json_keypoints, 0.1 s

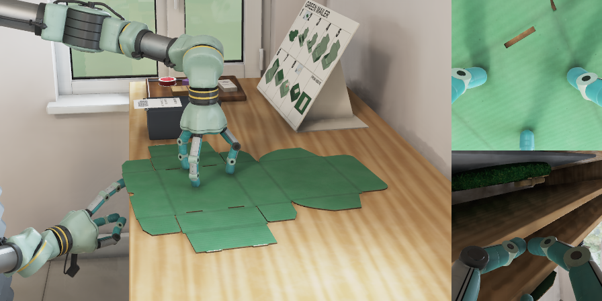R 444 96 684, 70 71 -7, -52 58 63, 51, tips 0 -10 147, 8 5 147, -71 41 147. L 629 62 797, -1 0 -100, 99 12 -1, 94, tips 0 55 146, 47 -27 147, -48 -28 146. Base. Camera 495 -1341 1355, 12 93 -34, 99 -13 0
{"right": {"points": [359.5, 11.4, 692.1, 462.4, 75.7, 661.4, 425.2, 117.0, 706.1], "thumb": [0.0, -9.6, 146.9], "index": [8.4, 5.1, 146.7], "middle": [-70.8, 40.7, 146.8]}, "left": {"points": [630.4, 61.9, 917.2, 686.0, 69.0, 796.7, 572.6, 55.4, 797.8], "thumb": [0.0, 54.9, 146.1], "index": [47.3, -27.4, 146.8], "middle": [-48.5, -27.6, 146.3]}, "base": [0.0, 0.0, 0.000]}

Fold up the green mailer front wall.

{"right": {"points": [361.0, 12.4, 703.4, 462.7, 78.4, 672.1, 426.1, 118.2, 718.6], "thumb": [0.0, -9.5, 147.4], "index": [8.1, 5.0, 146.6], "middle": [-71.1, 40.9, 146.7]}, "left": {"points": [628.9, 62.2, 910.8, 687.4, 69.8, 790.6, 569.2, 55.5, 791.1], "thumb": [0.0, 55.0, 145.8], "index": [50.0, -28.5, 146.5], "middle": [-52.9, -28.5, 146.6]}, "base": [-0.1, 0.1, 0.000]}
